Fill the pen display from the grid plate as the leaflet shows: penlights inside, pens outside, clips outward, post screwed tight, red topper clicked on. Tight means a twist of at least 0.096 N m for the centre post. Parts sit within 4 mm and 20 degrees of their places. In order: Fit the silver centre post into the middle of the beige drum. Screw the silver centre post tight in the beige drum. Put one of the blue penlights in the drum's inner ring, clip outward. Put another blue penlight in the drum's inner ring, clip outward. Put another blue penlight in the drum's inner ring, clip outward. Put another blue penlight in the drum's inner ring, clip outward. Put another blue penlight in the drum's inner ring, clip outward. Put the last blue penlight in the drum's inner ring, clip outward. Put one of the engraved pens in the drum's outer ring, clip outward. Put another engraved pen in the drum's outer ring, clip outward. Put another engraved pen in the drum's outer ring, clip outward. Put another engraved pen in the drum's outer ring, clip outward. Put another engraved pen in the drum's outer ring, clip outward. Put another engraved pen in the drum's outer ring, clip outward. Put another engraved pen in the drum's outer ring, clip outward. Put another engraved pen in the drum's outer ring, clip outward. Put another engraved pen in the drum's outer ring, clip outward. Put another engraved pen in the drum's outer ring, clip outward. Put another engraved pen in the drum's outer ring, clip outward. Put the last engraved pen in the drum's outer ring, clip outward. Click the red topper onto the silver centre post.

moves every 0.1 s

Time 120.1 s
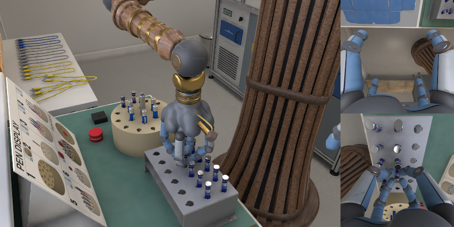C534 R512639404500600500406500533023t500479679i521499679m500522679r478500679e463556496 L599585345500600500405500532195t500610679i610500679m500390679r390500679e698518381

hold
hold
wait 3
R499499501
hold
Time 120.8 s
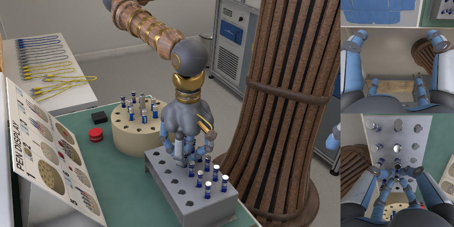C534 R512638404500600500406500533023t500479679i521499679m500522679r478500679e463556496 L599585345500600500405500532195t500610679i610500679m500390679r390500679e698518381

hold
hold
Rt500505500i495501500m500495500r504500500
hold
Rt500505500i494500500r504500500
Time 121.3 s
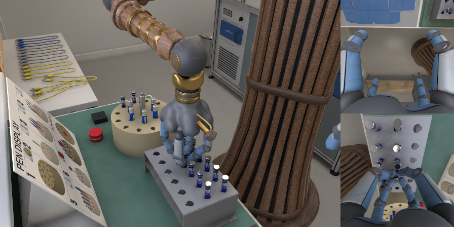C534 R512638404500600500406500533015t500483679i517500679m500518679r481500679e463556496 L599585345500600500405500532195t500610679i610500679m500390679r390500679e698518381

Rt500505500i495500500m500495500r505500500
Rm500496500r505500500
Rt500501499i497500498m500498499r502500499
Rt500503497i493500496m500494496r506500496
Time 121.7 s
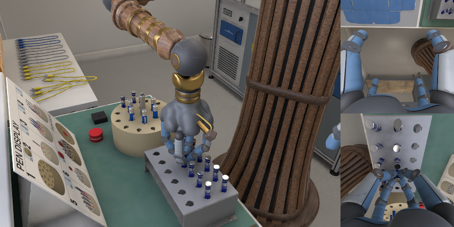C534 R512638404500600500406500533011t500485679i514500679m500516679r484500679e463556496 L599585345500600500405500532195t500610679i610500679m500390679r390500679e698518381

Rt500506496i490500494m500490494r509500494
R500493501
R500482502t500505498i493500496m500493496r507500496
R500467502t500504498
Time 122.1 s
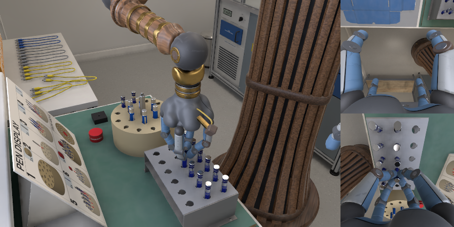C534 R512633404500600500406500533009t500486678i513500678m500515678r485500678e462555496 L599585345500600500405500532195t500610679i610500679m500390679r390500679e698518381

R500454502e499475496
R499444502500501500500e498469498
R496438505t500505497i491500495m500492495r508500495e498468500 Le496503498
R487443515501504500500t500506497i490500495m500491495r509500495e494471512 Le496502498
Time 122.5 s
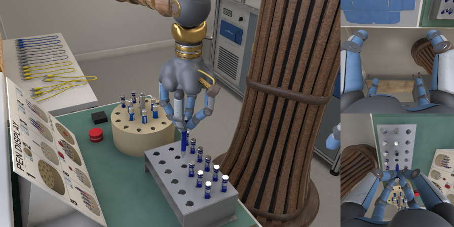C534 R510608406500600499406500534009t500486678i513500678m500514678r485500678e461542497 L599585345500600500405500532195t500610679i610500679m500390679r390500679e698518381

R474455530501508500500t500507496i490500494m500490494r510500494e487477529
R463469542500510500500m500490495r510500495e482487545
R457480549501512500500e482494552
R455490551501513499500e484498557
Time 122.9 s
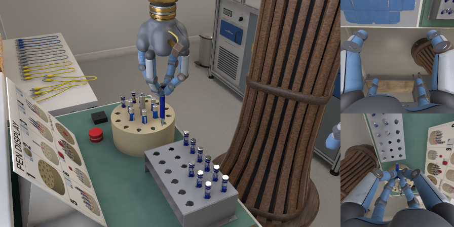C534 R494596424500600499413500549008t500486678i513500678m500514678r485500678e454534517 L599585345500600500405500532195t500610679i610500679m500390679r390500679e698518381

R455496551501512499500e487502559
R455499550501512500500e491502558
R456502550501513500500e495502557
R456506550501513500500t500505497i492501496m499492496r508500496
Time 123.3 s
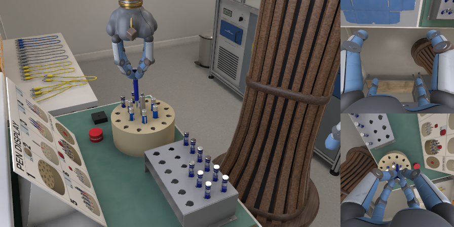C534 R474596446500600499424501565008t500486678i513500678m500514678r485500678e450535545 L599585345500600500405500532195t500610679i610500679m500390679r390500679e698518381

R457510549501512500500i493501496m499493496r507500496
R462518544501510500500i492501496m499492496r508499496e503512544
R470527535501508501500t500506497i491500495m500490495r509499495e504513534
R481529522501505501500i490500494m500490494r510499494e504516520
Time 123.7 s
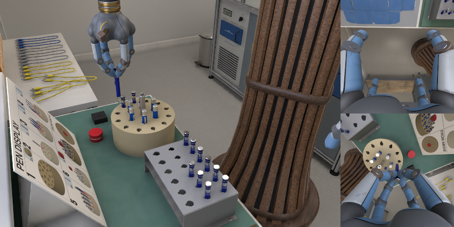C534 R459606464500600500434501575008t500486678i513500678m500514678r485499678e451540567 L599585346500600500405500532195t500610679i610500679m500390679r390500679e698518380

R492526510e501515507
R499517503t500507496
R501507501t500506497i492501496m499492496r508500496
Ri491501495m499491495r509500495
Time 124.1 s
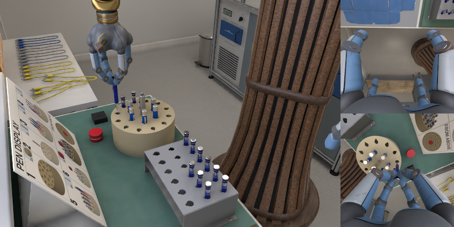C534 R457612465500600500435500576008t500486678i513500678m500514678r485499678e452545570 L599585345500600500405500532195t500610679i610500679m500390679r390500679e698519381

Rt500504498i494501497m499494497r506500497
hold
Ri494500497
hold
R502499500
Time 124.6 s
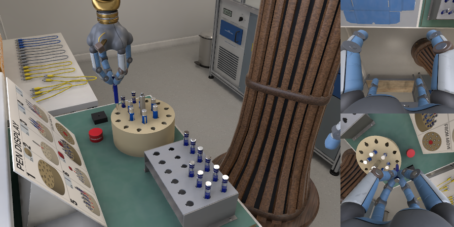C534 R457612465500600500435500576009t500486678i513500678m500515678r484499678e452545570 L599585345500600500405500532195t500610679i610500679m500390679r390500679e698519381

R502499500
R502499500
hold
hold
R501504499
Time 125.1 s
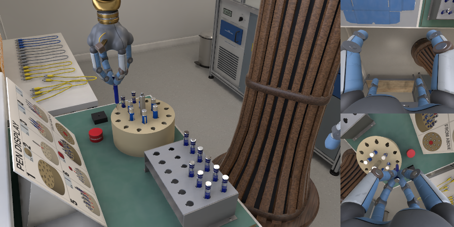C534 R458612465500600500435500576009t500486678i513500678m500515678r484499678e452545569 L599585345500600500405500532195t500610679i610500679m500390679r390500679e698519381

R501509498
R501513498
R501516500
R501522501
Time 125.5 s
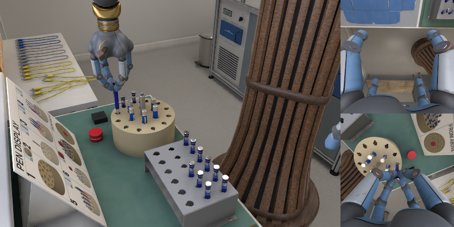C534 R458618464500600500435500576009t500486678i513500678m500515678r484499678e452549569 L599585345500600500405500532195t500610679i610500679m500390679r390500679e698519381

R501526502e501515499
R501527502e501513499
R502526502t500505497i493500496m500492496r508500496e501513498
R501521501t500506496i492500495m500491495r509500495
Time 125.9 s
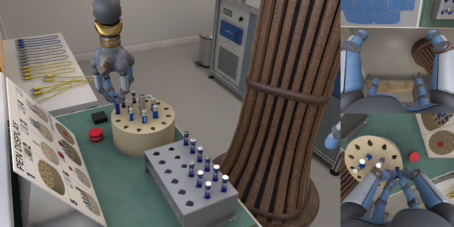C534 R458630465500600501435500576009t500486678i513500678m500515678r484499678e453555569 L599585345500600500405500532195t500610679i610500679m500390679r390500679e698519381

R501515500t500507496i490500495m500490495r510500495
R502511501t500506497i493500496m500492495r508499496
R501508501t500504498i495500498m499494497r506499497
hold
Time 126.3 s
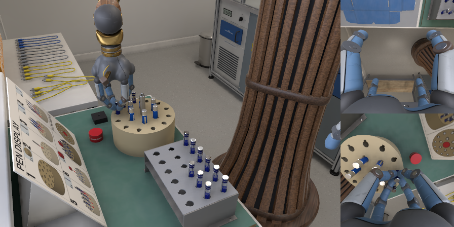C534 R458636465500600500435500576009t500486678i513500678m500515678r485499678e453558569 L599585345500600500405500532195t500610679i610500679m500390679r390500679e698519381

R501500501
Ri494500497
hold
Rt500504498i496500497m500495497r505500497
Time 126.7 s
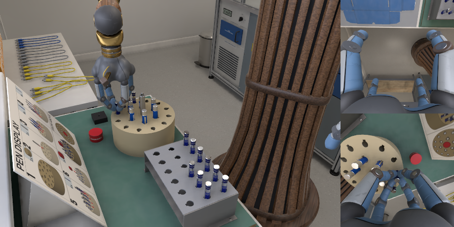C534 R458637465500600500435500576009t500486678i513500678m500515678r484499678e453559569 L599585345500600500405500532195t500610679i610500679m500390679r390500679e698519381

R501500500t500501499i498500499m500498499r502500499
Rt500499500i501500500m500501500r499500500
Rt500498500i501500500m500501500r499500500
R501499501500501500500t500498500i502500500m500502500r498500500
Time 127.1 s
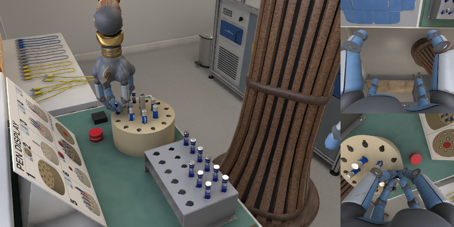C534 R458637465500600500435500576012t500484678i515500679m500516678r483499678e453559569 L599585345500600500405500532195t500610679i610500679m500390679r390500679e698519381

R501497501t500498500i503500500m500503500r498500500
R501494501t500496500i504500500m500504500r496500500
R501485501i506500500
R502475499t500497500e497485495
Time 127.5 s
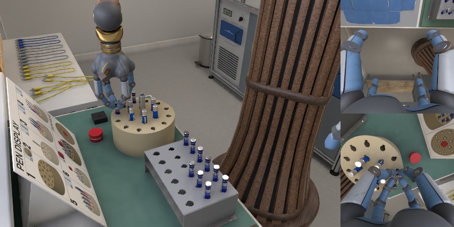C534 R458632465500600500435500576019t500480678i519500678m500520678r480499678e453557569 L599585345500600500405500532195t500610679i610500679m500390679r390500679e698519381

R507464493500499500500t500498501m500502501r499500501e495478489
R515458484500497500500
R527466470500493500500
R538478457500490500500e494490448
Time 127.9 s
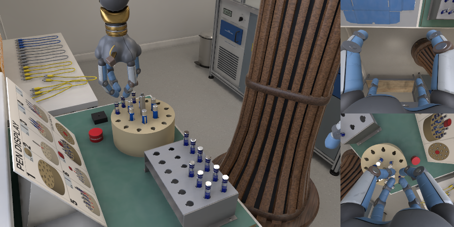C534 R466617454500600500430500571022t500479679i521500678m500521679r479499679e451549561 L599585345500600500405500532195t500610679i610500679m500390679r390500679e698519381

R543489451500489500500e497493437
R544495451500489500500e501497435
R544498452500489500500e505501435
R544498451499489500500e508501438
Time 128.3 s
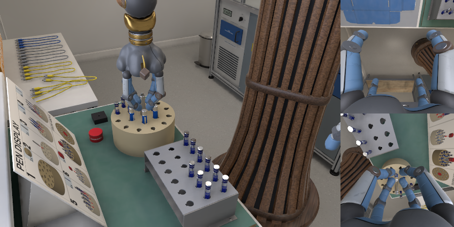C534 R485615432500600501419499558022t500479679i521500678m500521679r479499679e450547534 L599585345500600500405500532195t500610679i610500679m500390679r390500679e698519381

R544499451499488499500e513500436
R543499452499488500500e517501437
R543501452499489500500e520501440
R543505452499489500500e524503441
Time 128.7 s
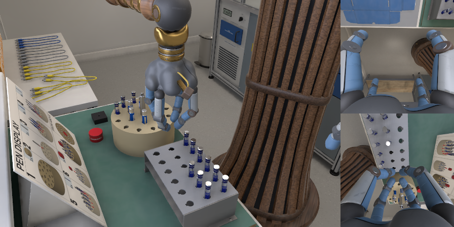C534 R504616409500600501410500543022t500479679i521500678m500521679r479499679e457546506 L599585345500600500405500532195t500610679i610500679m500390679r390500679e698519381

R539512456499490500500e526509447
R533520464499492500500e524515458
R520526478e516515475
R508528492498499500500
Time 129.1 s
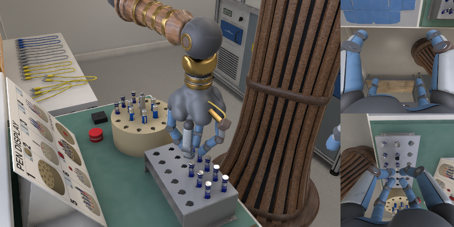C534 R516625395500600501406499534022t500479679i521500678m500521679r479499679e467550487 L599585345500600500405500532195t500610679i610500679m500390679r390500679e698519381

R501524499
R500522502
R499520502
R499518501
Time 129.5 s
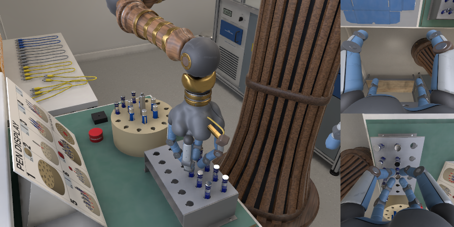C534 R516635395500600500406500534022t500479679i521500678m500521679r479499679e468557487 L599585345500600500405500532195t500610679i610500679m500390679r390500679e698519381

R499514501e503506497
R500508502
R500502502
R500500502
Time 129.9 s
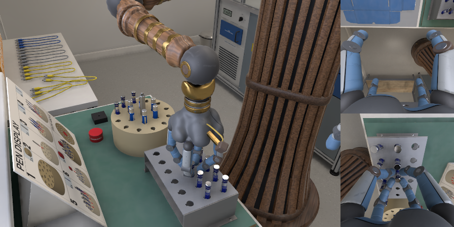C534 R516639395500600500406500534022t500479679i521500678m500521679r479499679e468558487 L599585345500600500405500532195t500610679i610500679m500390679r390500679e698519381

hold
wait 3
R499499502
hold
R499499502
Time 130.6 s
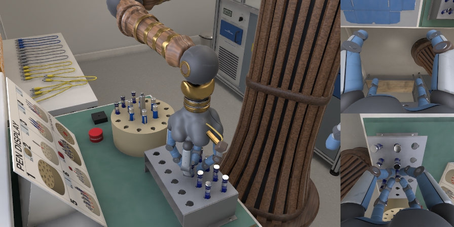C534 R516639395500600500406500534022t500479679i521500678m500521679r479499679e468558488 L599585345500600500405500532195t500610679i610500679m500390679r390500679e698519381

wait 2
Rt500503500i498500500m500497500r503501500
Rt500505500i496500500m500495500r505501500
Rt500505500m500495500r505500500
Rt500505500i496500501m500494500r506500500
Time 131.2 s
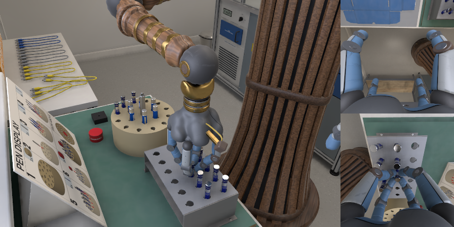C534 R516639395500600500406500534013t500484679i518500679m500517679r483500679e468558488 L599585345500600500405500532195t500610679i610500679m500390679r390500679e698519381

Rt500504500i496500500
Rt500501500i498500500m500499500r501500500
Rt500503498i496500497m500495497r505500497
Rt500506496i492500495m500490494r509500494
R500498501t500507496i492500495m500490494
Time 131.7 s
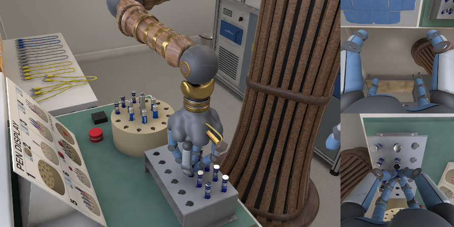C534 R516639395500600500406500534009t500486679i516500678m500514679r487500678e468558488 L599585345500600500405500532195t500610679i610500679m500390679r390500679e698519381

R500488501500499500500
R500475502t500506496i492500495m500490494
R500461502r508500495e499481497
R499450502e499472496
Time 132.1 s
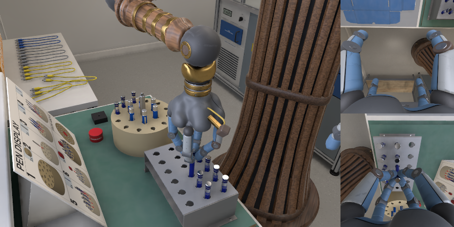C534 R516626395500600500406500533008t500486678i515500678m500514678r487500678e467553488 L599585345500600500405500532195t500610679i610500679m500390679r390500679e698519381

R497442503t500507496i491500495m500490494r509500495e498471499
R493441508m500489494e496472504
R480452523e487477519
R466467537e480484537
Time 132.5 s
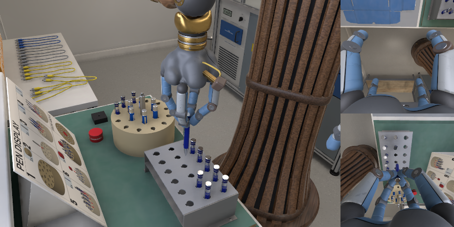C534 R510603402499600499406500533008t500486678i515499677m500514678r487500678e463540493 L599585345500600500405500532195t500610679i610500679m500390679r390500679e698518381

R456481545e477492548
R454489547e479500550
R454495548e482501552
R455499548e485502553
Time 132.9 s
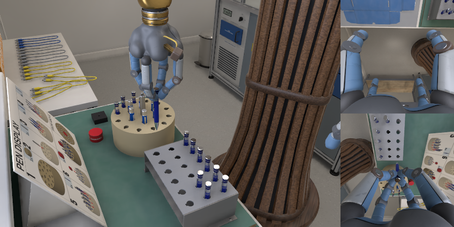C534 R490599423500600499406500533008t500486678i515499677m500514678r487500678e453538517 L599585345500600500405500532195t500610679i610500679m500390679r390500679e698518381

R455501548e488506554
R454500547e492504551
R455505547e495506550
R457508545e497506548
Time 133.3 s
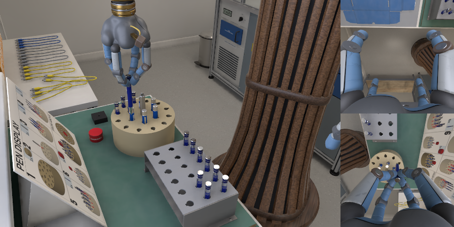C534 R470600443500600499406500533008t500486678i515499677m500514678r487500678e450540543 L599585345500600500405500532195t500610679i610500679m500390679r390500679e698519381

R464516539e500510540 Le497502499
R473523530e502514529
R484523517 Le496502498
R495521506e501512501
